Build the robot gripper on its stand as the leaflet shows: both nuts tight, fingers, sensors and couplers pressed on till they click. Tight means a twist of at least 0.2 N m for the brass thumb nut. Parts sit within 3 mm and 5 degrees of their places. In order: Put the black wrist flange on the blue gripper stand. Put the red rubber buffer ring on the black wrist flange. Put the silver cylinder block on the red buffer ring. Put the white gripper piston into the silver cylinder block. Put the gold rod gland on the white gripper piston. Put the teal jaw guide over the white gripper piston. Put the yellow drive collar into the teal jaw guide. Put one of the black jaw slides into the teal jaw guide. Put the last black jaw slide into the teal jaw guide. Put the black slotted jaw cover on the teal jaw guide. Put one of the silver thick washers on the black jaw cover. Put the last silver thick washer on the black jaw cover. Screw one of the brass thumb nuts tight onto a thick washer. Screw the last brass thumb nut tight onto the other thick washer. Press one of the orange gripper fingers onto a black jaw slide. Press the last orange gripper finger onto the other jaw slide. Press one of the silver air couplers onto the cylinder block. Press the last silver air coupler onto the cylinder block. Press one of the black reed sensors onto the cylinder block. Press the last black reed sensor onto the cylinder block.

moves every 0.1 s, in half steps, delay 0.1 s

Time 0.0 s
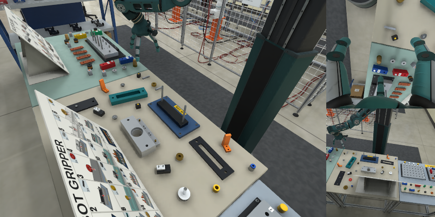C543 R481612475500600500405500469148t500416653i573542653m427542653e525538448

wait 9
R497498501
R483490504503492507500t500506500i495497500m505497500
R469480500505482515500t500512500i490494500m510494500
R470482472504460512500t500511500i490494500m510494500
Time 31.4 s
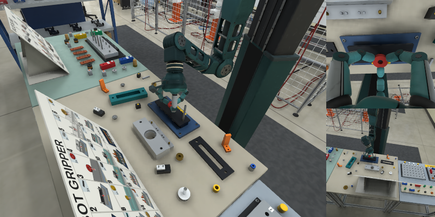C543 R517627386500600500495500600029t500476635i519511635m481511635e570602426

hold
hold
R500500500
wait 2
R502508501499498502500t500505497i493497497m507497497
R502516501
R502518501
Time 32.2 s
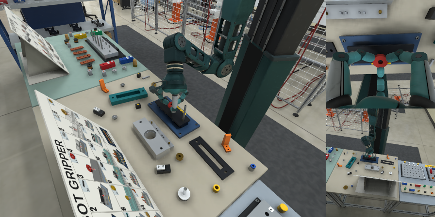C543 R518629386500600500494500600029t500476635i519511635m480511635e571601426

R500516500502500501500
R500514500
R500510500
R500508500
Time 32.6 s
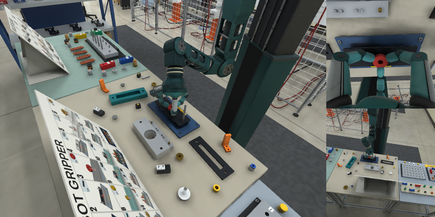C543 R518632386500600500494499600029t500477635i520511636m480511635e572601427

R500508500
R500508500
hold
R500502500
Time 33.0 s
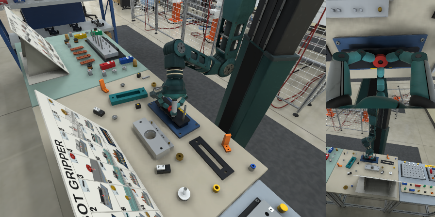C543 R518633386500600500494500600029t500477635i520511636m480511635e573601427

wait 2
Rt500503498i494498498m506497498
R500500500500498500500t500501499i498499499m502499499
R500500500500500500500t500499500i501500500m499500500
Rt500499500m499501500
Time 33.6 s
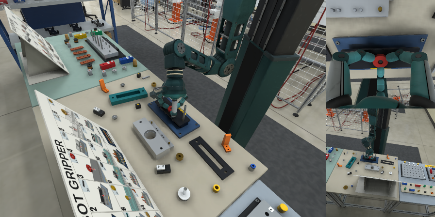C543 R518633386499600500494500600030t500476635i520512636m480511636e573601427

Rt500498500i502501500m498501500
R500496500t500498500i502501500m498501500
R500480500t500495500i505503500m495503500
R500464500t500496501
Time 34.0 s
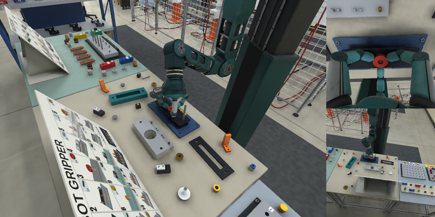C543 R518633386500600500494500600035t500473635i522513636m478513636e572601427

R500474500
Rt500499501
Rm499500501
hold
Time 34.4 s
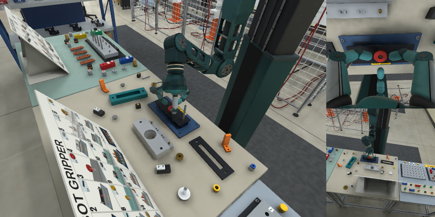C543 R518628386499600500494500600043t500470636i526515636m474515636e571601426

R496498499t500497502i504502503m496502503
R484486487t500493508i509505511m492505511
R470474473t500487515i509505514m490506514
R447464455500498500500t500484513i514508512m488507511
R428462439t500483507i515509506m485509506
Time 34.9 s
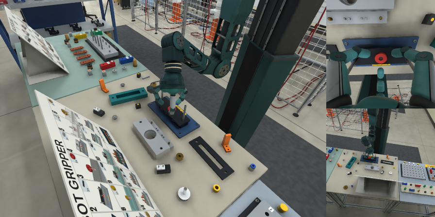C543 R513624382499600500494500600065t500459648i535520648m464521649e560601422

R417472428498498499500t500486502i514508502m487508502
R412488424i509505501m491505501
R413504422t500495500
R417520428
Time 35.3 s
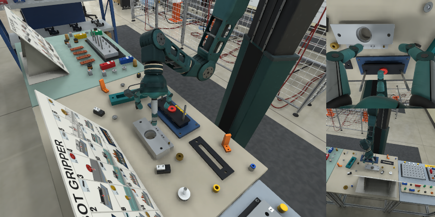C543 R495620366500600500493500600098t500443652i550529652m450529652e540595409

R439530447
R461532467
R481524484
R492514493
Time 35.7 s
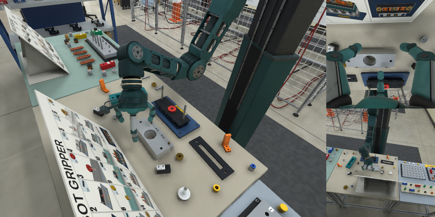C543 R483626355501600500493500600101t500441653i551530653m450529653e534592405

R497506497
R498502499
hold
hold
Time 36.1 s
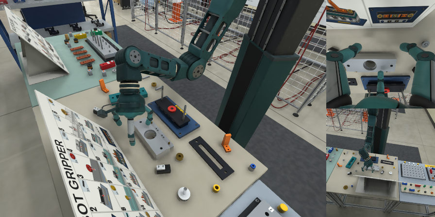C543 R482627354500600500493500600101t500441653i551530653m450529653e534592405

hold
R502496501
R502484501e500484500
R500470500e500466500
R500456500e498456499
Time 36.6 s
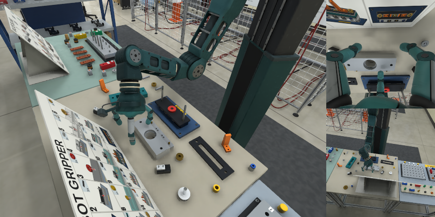C543 R482624355500600500493500600101t500441653i551530653m450529653e534588405

R500448500e496456499
R500450500e496456499
R500456500e498458499
R500462500e500460500
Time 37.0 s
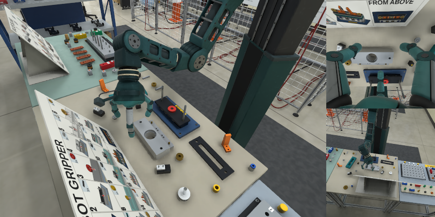C543 R482613355500600500493500600101t500441653i551530653m450529653e534579404

R500462500e500460500
R500462500e500460500
R500464500e500460500
R500476500e503464503
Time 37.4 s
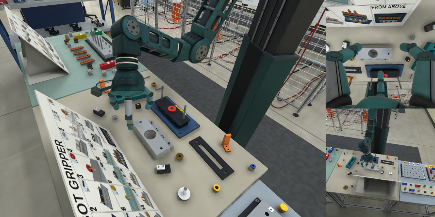C543 R482605355500600500493500600101t500441653i551530653m450529653e534570404

hold
hold
hold
hold
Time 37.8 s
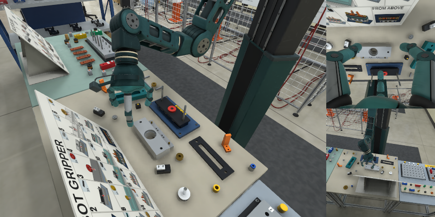C543 R482603355500600500493500600101t500441653i551530653m450529653e534568405

hold
R516526498
R533556494501500498500
R547576491
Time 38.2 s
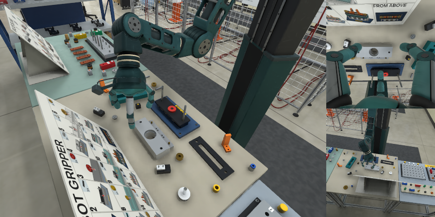C543 R486609354501600500493500600101t500441653i551530653m450529653e538569406

R549584490
R537572493
R521552496
R510532497
